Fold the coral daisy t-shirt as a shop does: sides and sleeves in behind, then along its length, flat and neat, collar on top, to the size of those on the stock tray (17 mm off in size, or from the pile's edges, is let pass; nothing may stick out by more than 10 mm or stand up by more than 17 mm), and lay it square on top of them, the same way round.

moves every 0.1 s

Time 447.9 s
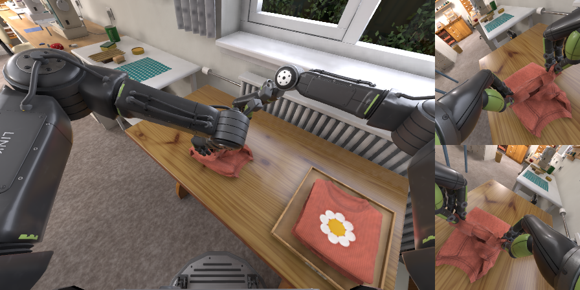C550 R516604360487597482418500558000t515539624i522551626m505549626r487547622l472549610e595551302 L497604336516597516570500429000t516461625i521446627m505450626r487453622l472451609e435535310 E500549

R507512492500499500500 L508512491500499500500
R508512492 L508512491
R508512491500499500500 L509512491501499500500
R508512491500498499500 L509512490
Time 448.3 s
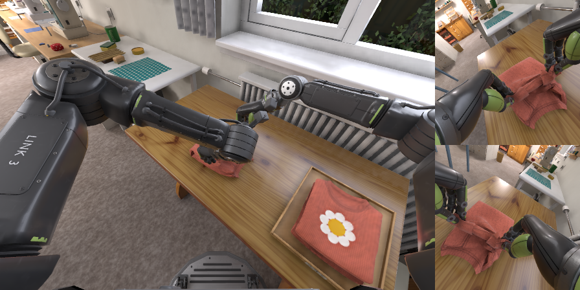C550 R520609357487597481417500556000t515539624i522551626m505549626r487547622l472549610e599554300 L501610332516597517571500430000t516461625i521446627m505450626r487453622l472451609e440539311 E500549

R508511492 L509511490500499500500
R507510492500499500500 L509510491500498500500
R507509492 L508509492
R507508493500499500500 L507508492e512503500
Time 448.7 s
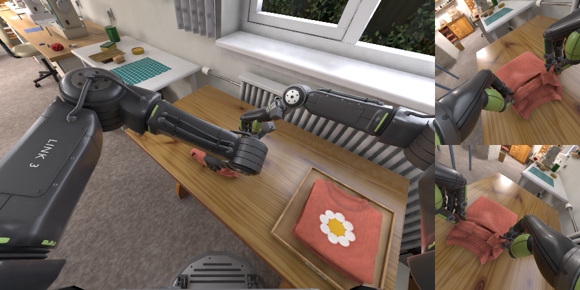C550 R524614354487597481417500555000t515539624i522551626m505549626r487547622l472549610e602556297 L505614329515597517573501431000t516461625i521446627m505450626r487453622l472451609e446543312 E500549

R505506494 L505506493
R503504495e503499498 L504504495500499499500
R502502497 L502502496
L500500498
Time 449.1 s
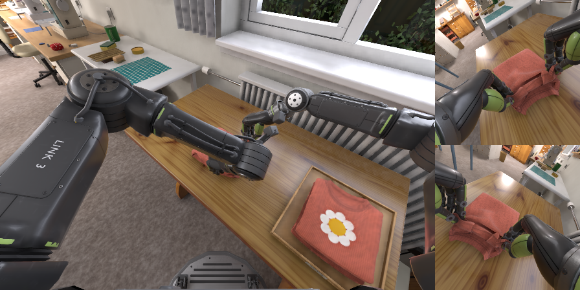C550 R525616353487597481416500555000t515539624i522551626m505549626r487547622l472549610e604556296 L507616327516597517573500432000t516461625i521446627m505450626r487453622l472451609e449544312 E500549

hold
hold
R496494501 L496494501
R493489503 L493489504
R490484505 L490485506500501500500
